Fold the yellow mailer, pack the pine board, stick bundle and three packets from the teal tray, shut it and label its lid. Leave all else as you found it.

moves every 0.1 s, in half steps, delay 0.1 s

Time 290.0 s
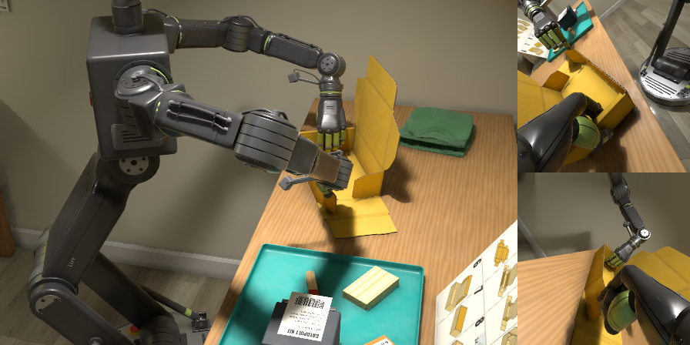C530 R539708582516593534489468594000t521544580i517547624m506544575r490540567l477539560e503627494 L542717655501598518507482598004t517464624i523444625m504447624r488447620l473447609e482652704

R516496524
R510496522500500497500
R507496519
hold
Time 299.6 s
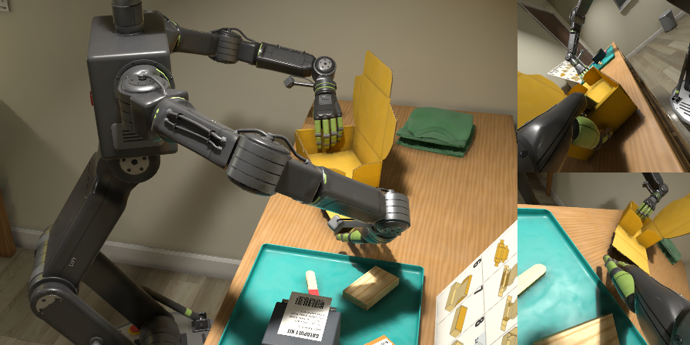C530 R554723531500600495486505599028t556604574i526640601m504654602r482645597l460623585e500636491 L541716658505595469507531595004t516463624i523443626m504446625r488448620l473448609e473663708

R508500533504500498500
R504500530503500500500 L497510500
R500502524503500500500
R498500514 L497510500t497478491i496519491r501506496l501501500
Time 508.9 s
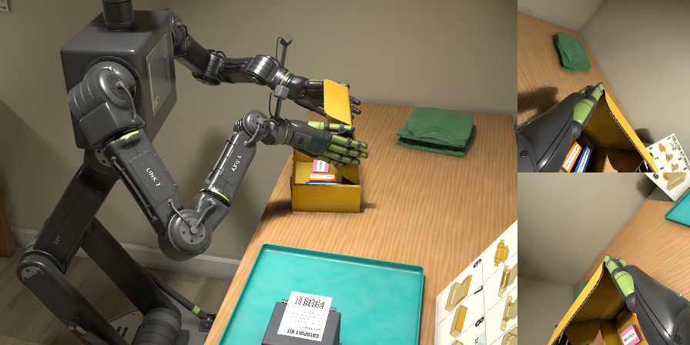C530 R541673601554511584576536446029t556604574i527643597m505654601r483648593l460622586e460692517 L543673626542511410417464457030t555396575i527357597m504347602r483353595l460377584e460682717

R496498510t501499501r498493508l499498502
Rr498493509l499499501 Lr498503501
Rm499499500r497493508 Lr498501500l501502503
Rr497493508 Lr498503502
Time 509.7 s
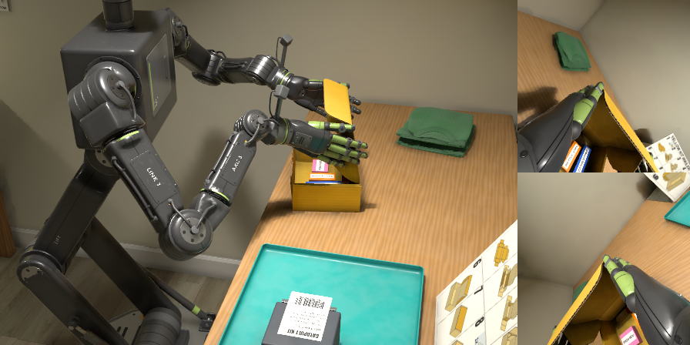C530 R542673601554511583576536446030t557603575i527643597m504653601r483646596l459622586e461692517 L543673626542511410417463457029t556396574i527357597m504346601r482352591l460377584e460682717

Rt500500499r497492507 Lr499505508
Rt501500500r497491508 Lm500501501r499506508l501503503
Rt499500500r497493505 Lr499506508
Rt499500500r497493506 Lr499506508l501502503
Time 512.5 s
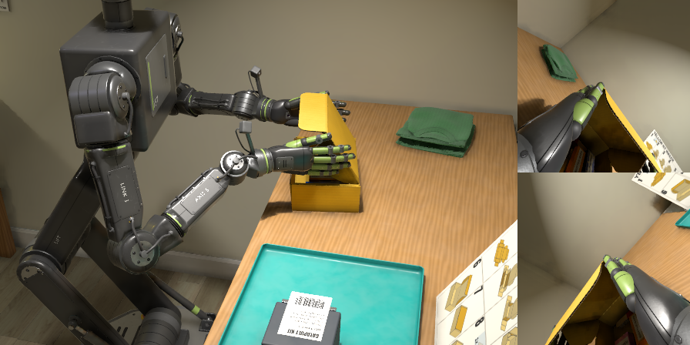C530 R531682602554492584584502446029t556604574i527643597m505653602r482646596l460622586e429709529 L533682627543493410410498457029t555396574i527357597m504347602r482354595l460378585e430700703

R488514511506494490500t501500500 L487514491492508491500l499500501
R490514512506494490500r496488512l499500500 L485514490492508491500r497515513
R491512511505492494500 L489510488495506493500r497515514
R495506512504492498500t498500500r496487513 Lt500500501l500502502
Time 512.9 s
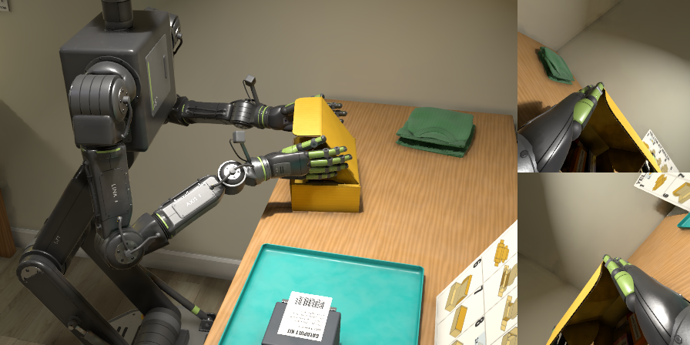C530 R529685602554488583584495445029t556604574i527643597m505653602r482646596l460623585e421711537 L531685627542489410410506457029t555396574i527357597m504347602r482354596l459377585e424703696

Rt499500500l500499501 Lt501500500r497515514l501503503
R499502510r496486513 L496500489495508503500l501502502
Rt499500500r496487512l501499501 Lt501500500r497516514l501500500
Rt500500501r496487512 Lt501501500r497516514
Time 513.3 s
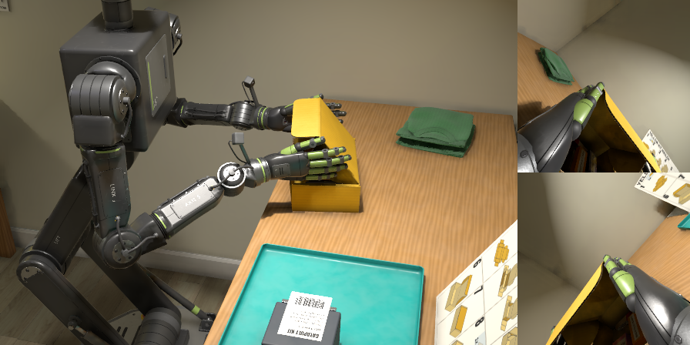C530 R529685602554488583583495445029t555604574i527643597m505653602r482645597l460623585e421711538 L531685628542488410410505457029t556396574i527357597m504347602r482355597l460377585e423703696

Rr496487512 Lt499500500r497516515
Lt497499500
Lt494498500r498516515
R496502510504490501500t501500500r496486513l500500501 L495502488497510500500t498499500
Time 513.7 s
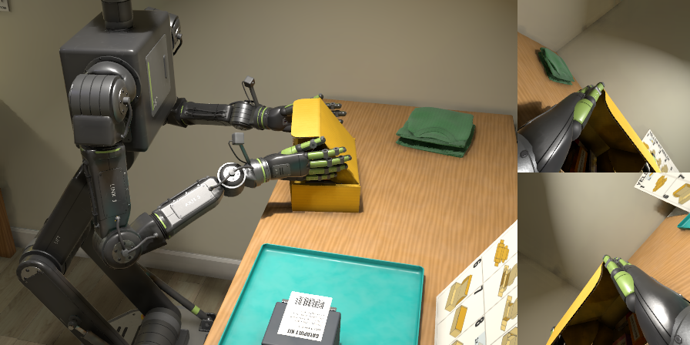C530 R529685602554488583583495445029t556604575i527643597m505653602r482645597l460623585e421712538 L531685628542489410410505457029t554395574i527357597m504347602r482355597l460377585e423703696

R493506508501486498500 L494506489501514498500t502501500
R492510506497482497500t501500499 L492508493503516497500t503501500l501501502
R492510503495482496500t499500500l501498503 L490508494504518495500
R490512502495482496500t499500500l501497504 L490510494504520495500l501501501
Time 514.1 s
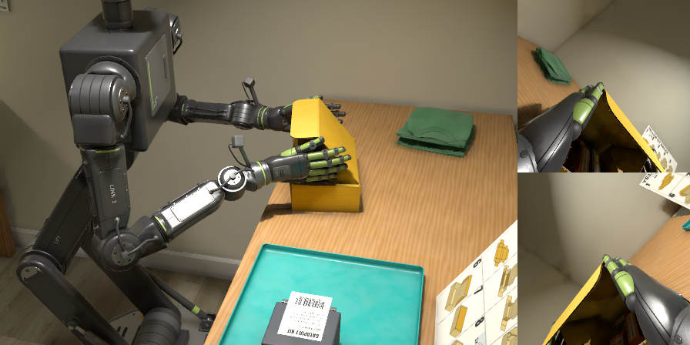C530 R528686601549491587586490450029t557604574i527643597m505653602r482645597l460623585e422710532 L529686629537492407408510462029t555396574i527357597m504347602r483355597l460377585e424701700

R490512502494480498500t499500500l500499500 L490510494504520495500r497516514
R490512502494480498500l500500499 L491510495507520495500l500501501
R492512501494480498500l500501498 L491510495507520495500
R492512501494480498500 L490512496507520495500
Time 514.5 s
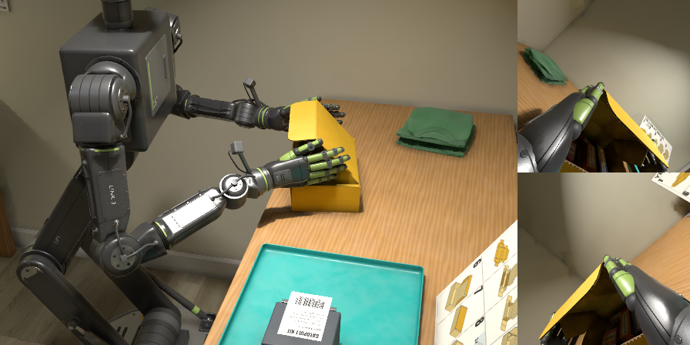C530 R526689600540497592590482460029t556604574i527643597m505653602r482644598l461621588e423708525 L528689630528497404406518472029t555396574i527357597m504347602r483356598l461379588e426698705

R490512499491480498500l500502496 L490512496508520497500r497514513l500499498
R490514499490480496500r496488511l500502496 L491512498510522495500
R490514496488478495500l500502496 L492512501511524494500l500499497e523478528
R490516496487478497500r497489510l500499499 L490514502512524495500l500498496e523478528
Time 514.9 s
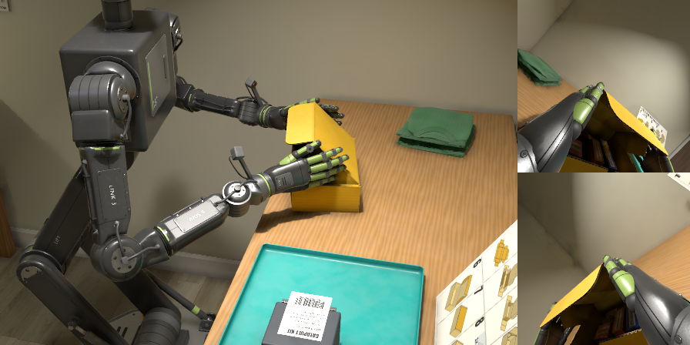C530 R524691598532504595592475470029t556604574i527643597m505653602r481643599l461621588e426704517 L526691632519504402405524483029t555396574i527357597m504347602r482357599l461380589e428694710

R490516494487478497500l499502497 L490514502514522496500r497513511
R492512493489480498500r498491509l500499501 L493512502511520496500
R494506498l499503496 L494506498507514498500r499511509
Rr500493506 Lr500509508l499498497
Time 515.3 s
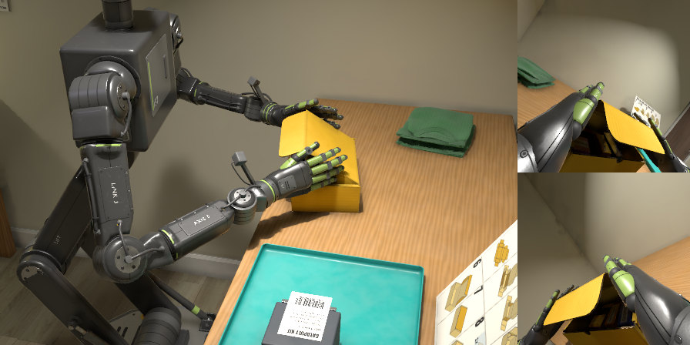C530 R523694596523512597594471481029t556604574i527643597m505653602r480639604l461619590e429700509 L525694634510512401405529494029t555396574i527357597m504347602r480363605l461379588e432691715

Rr500497502 Lr500508507
Rr501499501 Lr500504504
Lr501502502
Rr501500500 L495502496499504502500r501500500
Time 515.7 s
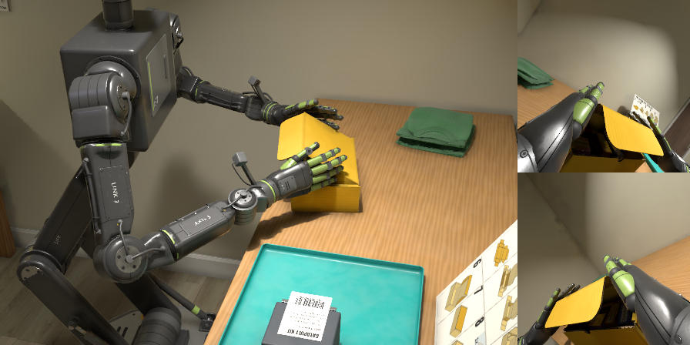C530 R522694597522512597594471482029t556604574i527643597m505653602r481640603l461620588e429700509 L525694634509513401405529495029t555396574i527357597m504347602r481363605l461380588e432691715

Rr501500500 L497498497r501499499
Rr501501499 L499488504504508501500r500499499
Rr501500500 L500480513507512501500r500499499
L501476517510512501500r500497498
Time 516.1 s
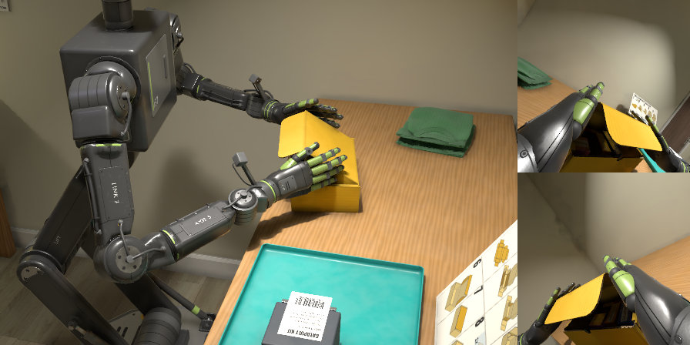C530 R522694597522512597594471482029t556604574i527643597m505653602r483642601l460621588e429700509 L525692635504515401404529500029t555396574i527357597m504347602r482361604l461380588e435687719

Rr499500500 L504476514511512499500r500495495
Rr499501499 L505480507514514499500r501496495
Rr499501498l500502496 L506488502515514497500
Rr499501499 L507490498517516499500
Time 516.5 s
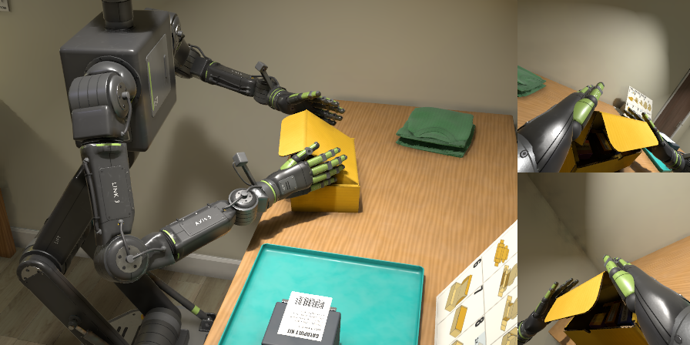C530 R522694597521512597594471483029t556604574i527643597m505653602r483643599l461621588e429700509 L526689637493527404405529515029t555396574i527357597m504347602r483358602l461379588e442677726

Rr499501499l499502496 L510492495518518500500
Rl499502496 L514492496520520499500
Rr498500500l499502495 L517492493521522497500
L519492490524522497500
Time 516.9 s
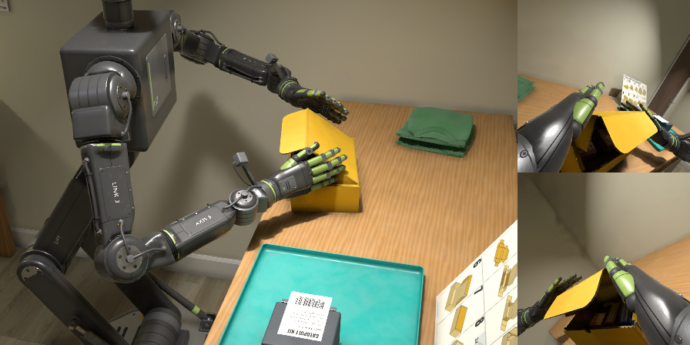C530 R522694597521512597594471483029t556604574i527643597m505653602r483645597l460623586e430700509 L528688636480539410409527532029t555396574i527357597m504347602r483358602l461379588e454668729

Rl500501498 L523492488527522497500
Rl500500501 L523492488527524497500
Rl500498503 L523492486525524498500
Rr498499501l500499501 L524498481525524498500
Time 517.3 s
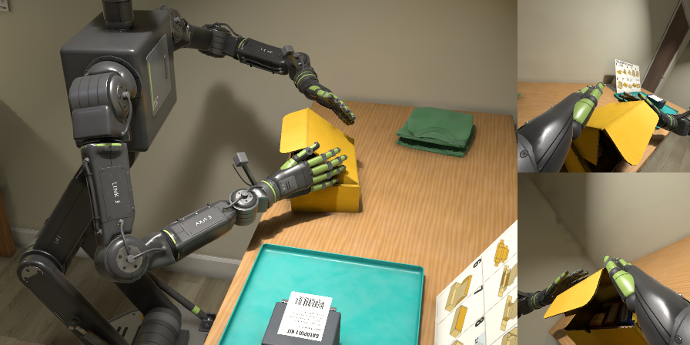C530 R522694597521512597594471483029t556604574i527643597m505653602r483645597l460623585e430700509 L533687634466556425417520552029t555396574i527357597m504347602r483358602l461379588e467664725

L524506478527524497500
L524514478525524498500
L523520480524522497500
Rr498498502 L520524480521520497500
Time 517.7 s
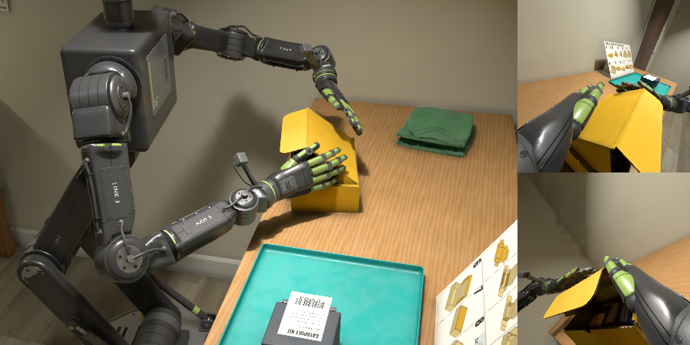C530 R522694597521512597594471483029t556604574i527643597m505653602r482645597l460623585e429700509 L538692630454569444429509570029t555396574i527357597m504347602r483358602l461379588e481664716

L514526481518518497500
L510528482518516497500
L507526485515514497500
L505524488510510498500
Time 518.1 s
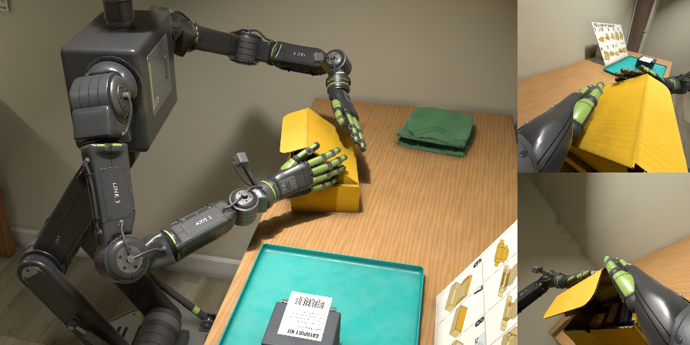C530 R522694597521512597594471483029t556604574i527643597m505653602r482645597l460623585e429700509 L541699627449577461439500579029t555396574i527357597m504347602r483358602l461379588e489665708

L501524493507506498500
L497524495
L497522497
L498518499
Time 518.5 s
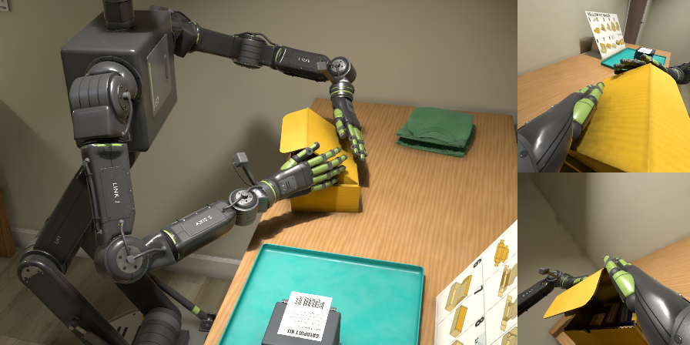C530 R522694597521512597594471483029t556604574i527643597m505653602r482645597l460623585e429700509 L541704626448578464441498580029t555396574i527357597m504347602r483358602l461379588e490666705

L498510499
L497506497
L496506499
L497506500
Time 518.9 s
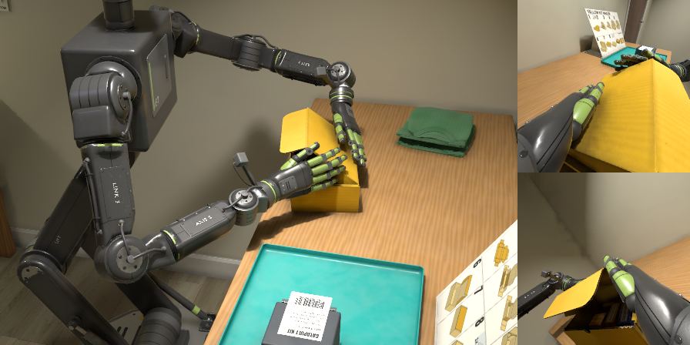C530 R522694597521512597594471483029t556604574i527643597m505653602r482645597l460623585e429700509 L541706626448578464441498580029t555396574i527357597m504347602r483358602l461379588e490667705

Rr499499502 L499506502
hold
hold
Rr499496504
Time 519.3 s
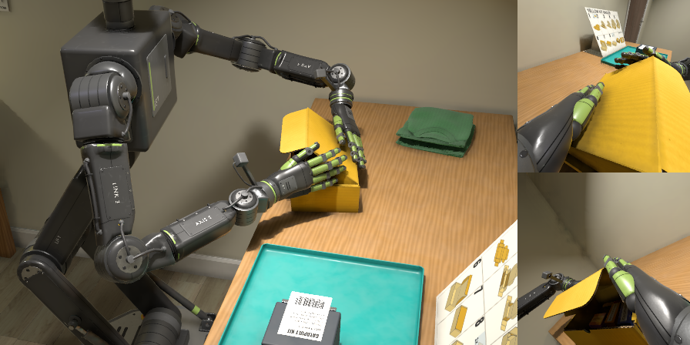C530 R522694597521512597594471483029t556604574i527643597m505653602r482645597l460623585e429700509 L541707626449578464440498580029t555396574i527356597m504347602r483358602l461379588e490667705

Rr500495505 Li499500500
Rr499496503
Rr499500500 L497498500
Rr499501499
L497498500
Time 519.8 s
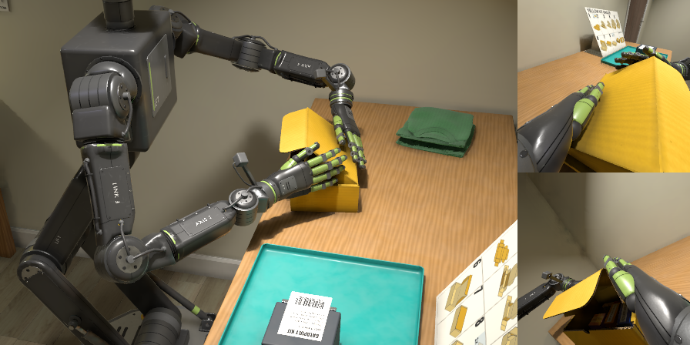C530 R522694597521512597594471483029t556604574i527643597m505653602r483644598l460623585e429700509 L541708626448578464440498580029t555396574i526356597m504347602r483358602l461379588e490667705

Rr499499500
L499498502
hold
Rr498500500
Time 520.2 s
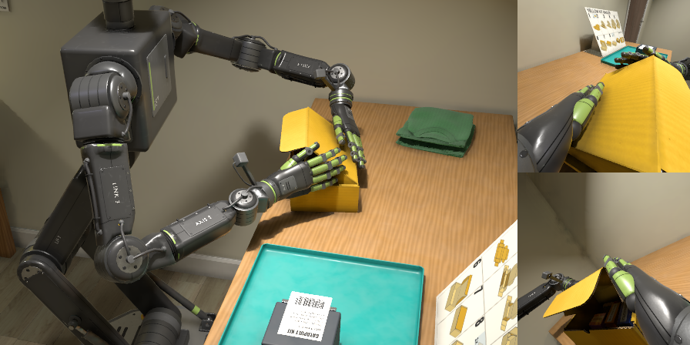C530 R522694597521512597594471483029t556604574i527643597m505653602r483644597l460623585e429700509 L541708627448578464440498580030t555396574i526356596m504347602r483358602l461379588e490667705

Rr498501500
R498492496497500500500
R496482489493498502500r499499502
R496474483492498503500
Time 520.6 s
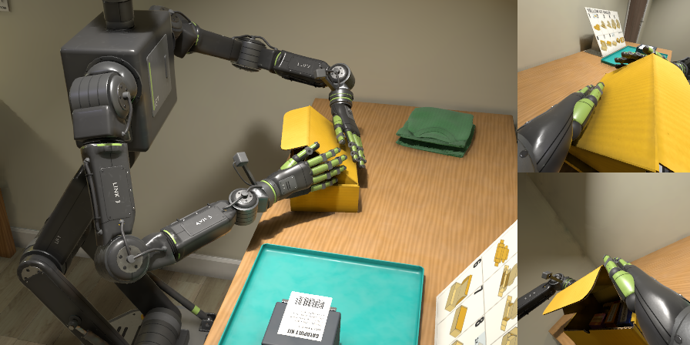C530 R522693596521513597594471484029t556604574i527643597m505653602r481647596l460623585e432696505 L541708627448578464440498580030t555396574i526356596m504347602r483358602l461379588e490667705

R496470483490498505500 Li500501501
R495470488488496505500r501500500
R494470492485496505500
R491468498482496506500 Li501501501
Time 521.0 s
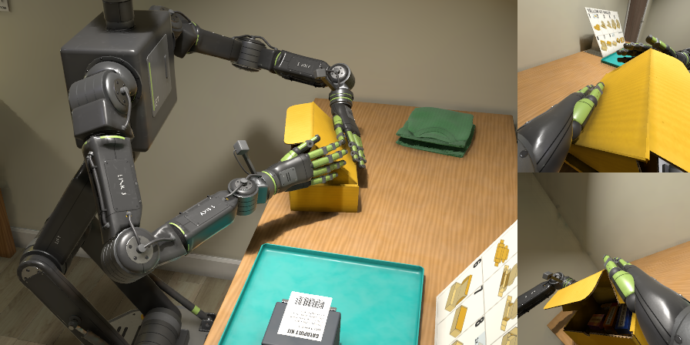C530 R521688593518522596596474488029t556604574i527643597m505653602r482645598l460623585e441681492 L541707627449578464440498580029t555396574i526356597m504347602r483358602l461379588e490667705

R489466501479494509500
R485464503477494509500
R478462504474494509500
R472460508472494511500
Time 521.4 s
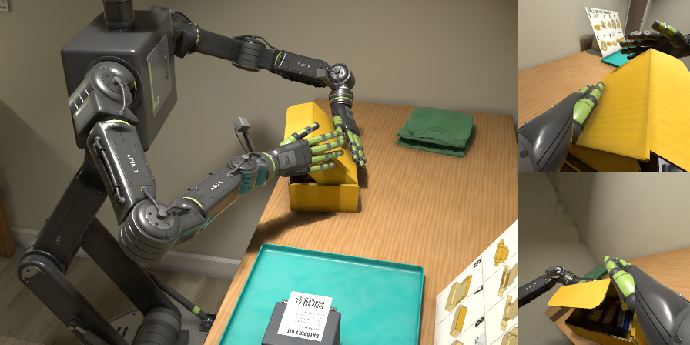C530 R518680594512541591598480497029t556604574i527643597m505653602r482645598l460623585e454658484 L541708627448578463440498580029t555396574i527357597m504347602r483358602l461379588e490667705

R468458512471492512500
R464460514468492512500 Li500501501
R462464517467492511500
R462470520467492511500
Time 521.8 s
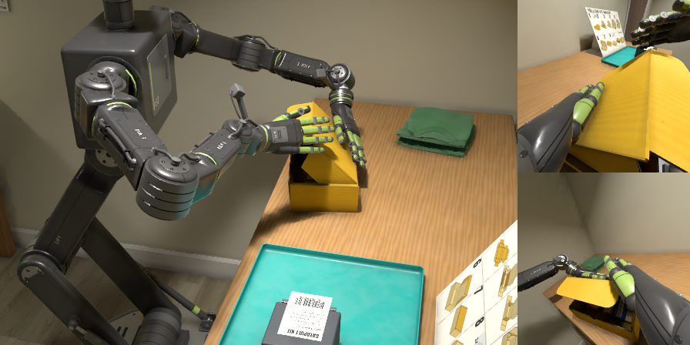C530 R510673596503561579599489505029t556604574i527643597m505653602r482645598l460623585e463634485 L541708627448578463440498580029t555396574i527357597m504347602r483358602l461379588e490667705

R465476520465492512500e540388540
R464480527467490514500
R461482535467490514500
R462484541465492512500
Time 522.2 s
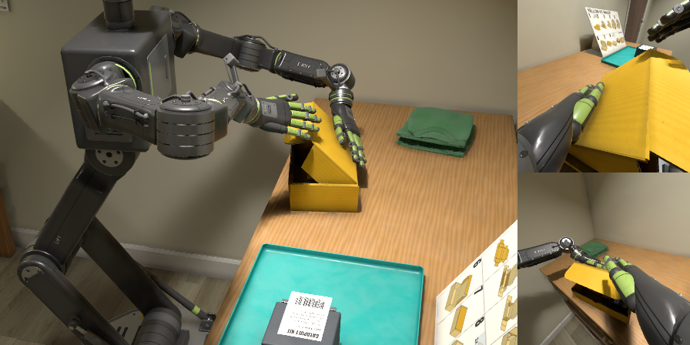C530 R503670600492577564599500512029t556604574i527643597m505653602r482645598l460623585e472612496 L541708627448578463440498580029t555396574i527357597m504347602r483358602l461379588e490667705

R464488545467494511500 Li499501501
R465490547471494512500
R468490544472492511500e518430589
R475492539474494509500e511440586 Li500501502
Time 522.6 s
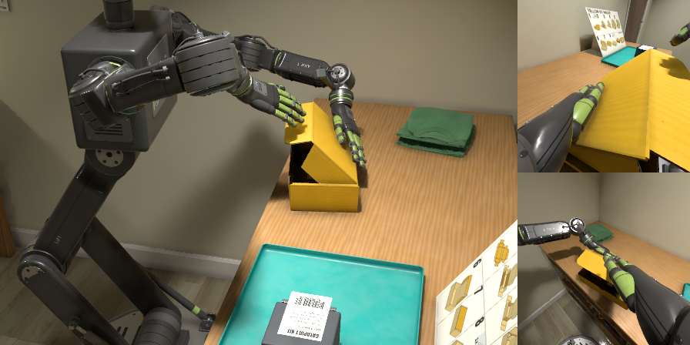C530 R495668611481590540598514516029t556604574i527643597m505653602r482645598l460623585e478594516 L541708627448578464440498580029t555396574i527357596m504347602r483358602l461379588e490667705

R480494536477494509500e508458576
R485494532479494509500
R492496525482496508500 Lt500500501i500500501
R496500520483496507500 L497500497
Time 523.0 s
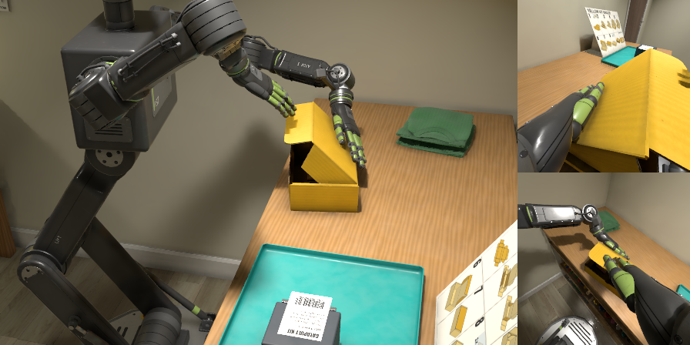C530 R492668617474593526596522516029t556604574i527643597m505653602r482645598l460623585e480587531 L541707627448578463440498580029t555396574i527356597m504347602r483358602l461379588e490667705

R500508516488496505500
R502518513492498503500 Lt498499500
R504526511493498502500 Lt496499500i500501501
R502522507493498502500 Li500501500
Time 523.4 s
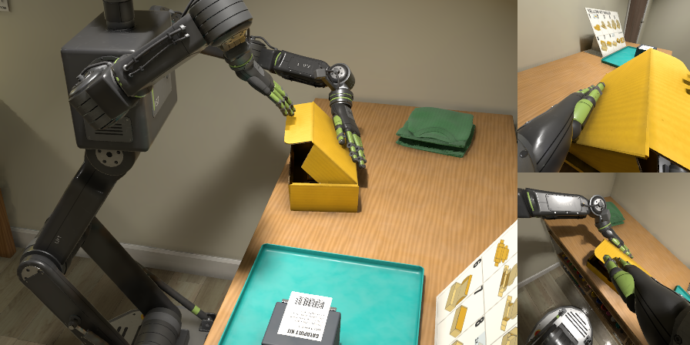C530 R492671620470594516595528516029t556604574i527643597m505653602r482645598l460623585e483588538 L541708627449578463440499580029t555396575i527356597m504347602r483358602l461379588e490668705

Lt500500499i499501501
Lt503501500i499500499
hold
hold
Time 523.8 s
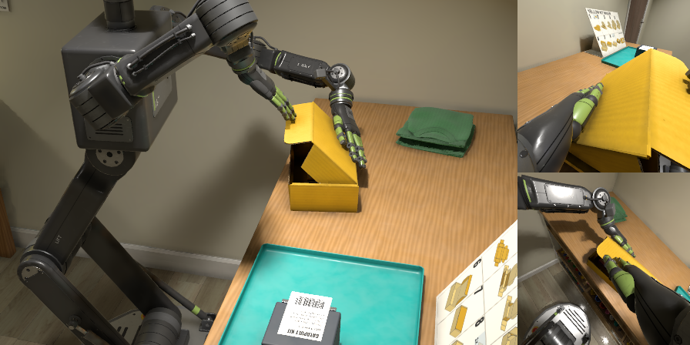C530 R492673621469594514594529516029t556604574i527643597m505653602r482645598l460623585e484589540 L541708627449578463440499580029t555396574i527357598m504347602r483358602l460379588e490668705

R499500502 Li500500498
R499504502501502498500 Li500500498
R496510499 Lt500500499i500500498
R493514496501500496500 Li500499497
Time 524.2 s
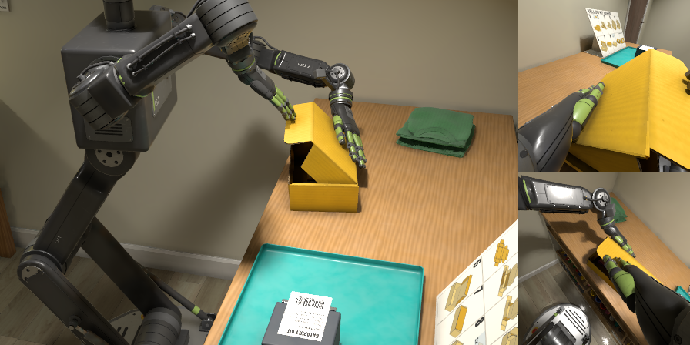C530 R492674621470594515595528516029t556604574i527643597m505653601r482645598l460623585e484589540 L541708627449578463440499580029t555396575i527357598m504347602r483358602l460379588e490668705

R493518496500500494500m499500500 Li500498496
R494520498500500494500e503498515 Li500497495
R494520500500500494500m499500501 Li500497494
R494518500500500494500 Li500497494
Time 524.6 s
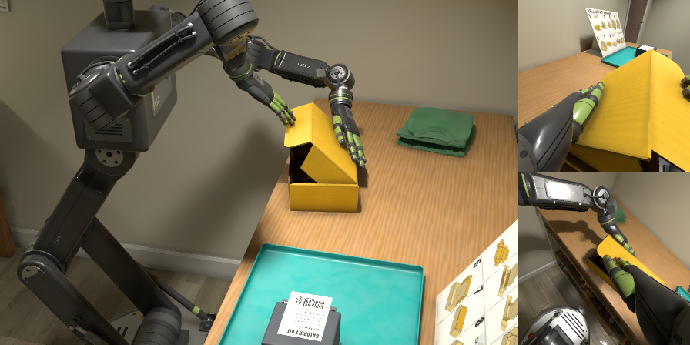C530 R492678621474595514596524516030t556604574i527643597m505654600r482645598l460623585e485589544 L541708627449578463440499580030t556396574i527356597m504347602r483358602l460379588e490667705

R497520497501500496500m500499502 Li500497493
R497520497501500496500m500498503 Li500496492
R497520497498500496500m500498502 Li500499498
R498520499498500496500m500497503 L498496499i500502503
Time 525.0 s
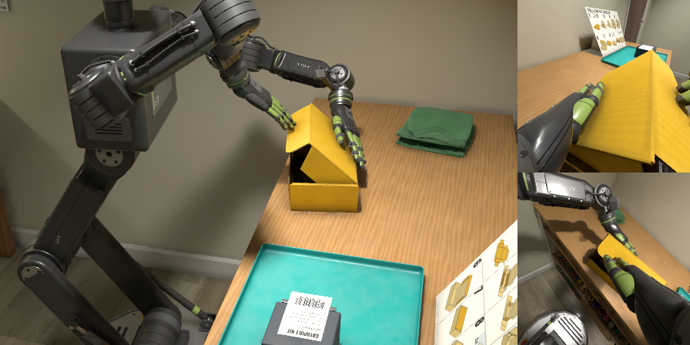C530 R491683621478596514597520516030t556604574i527643597m505655601r482645598l460623585e486590546 L541708627448578464440498580032t556396574i527352590m504347602r483358602l460379588e490668705

R500520497500500494500m499495506 Li500505508
R500520497500500494500m499500499
R501520496500500494500m499502497 Li500502503
R501520496500500494500m499503496e513522506 Ll500498497
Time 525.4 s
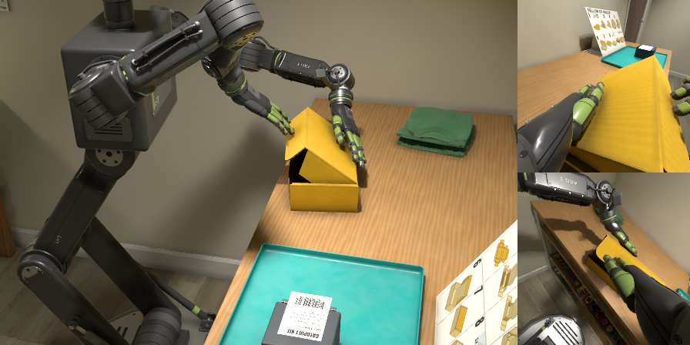C530 R492687621483598514598515516028t556604574i527643597m505650606r482645598l460623585e488593549 L541708627448578464440498580030t556396574i527356597m504347602r483358602l460379587e490667705

R501518498500500494500m498503495e516530503
R501518498500502494500m498504494e517530502
R503518497500502494500m498504494e514530502
R504516498500500494500m498503494e514530499
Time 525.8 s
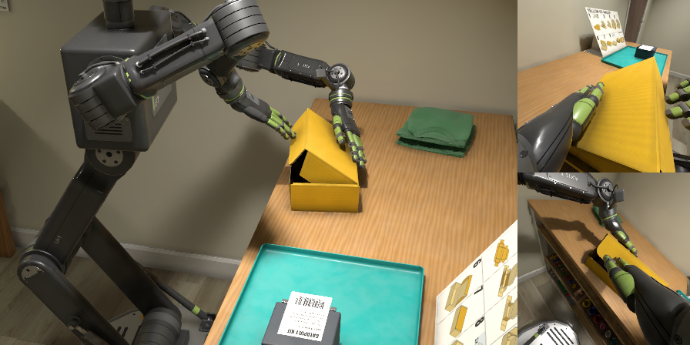C530 R493691621488598513598510516028t556604574i527643597m505651605r482645598l460623585e491599550 L541708627449578463440498580030t556396574i527356596m504347602r483358602l461379588e490668705

R505516497500500494500m498503494e514530499
R505512497500500494500m499502495e513526498 Lr499497496
R503508497m499502496 Lr499497496
Rm498504494 Li500501501r499497495
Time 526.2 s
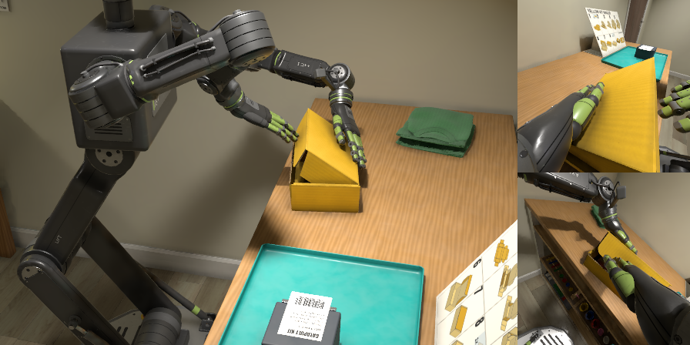C530 R494694621493599513599505516030t556604574i527643597m505654600r482645598l460623585e493604550 L541708627449578463440498580030t556396574i527356596m504347602r483358601l461379588e490667705

Rm498501499 Lr500496495
Rm498500500 Lr500496494
Rm498499502 Lr500497494
Rm498499502 Li500502502r500497494
R501504498500502500500m498499503e504514495 Lr500498497
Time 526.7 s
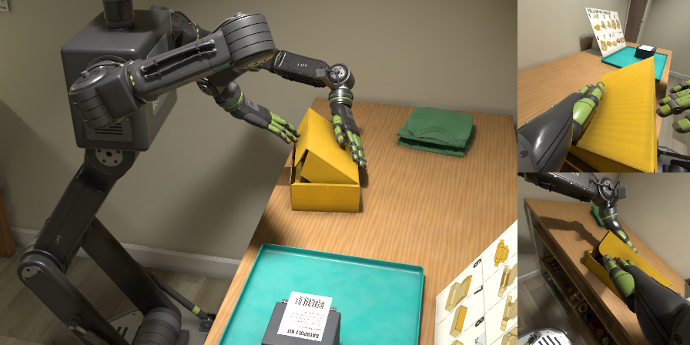C530 R494695621494599513599504516030t556604574i527643597m504655598r482645598l460623585e493604550 L541708627449578463440498580030t556396574i527356596m504347602r482356599l461379588e490667705

R501508498501502498500e510524495 Li500502503r500499498
R501510496501500498500m498498503e510526495
R501510496498500499500m498499502e510526495 Le501504496
R500512497498502499500m498498502e508530494 Li500501501
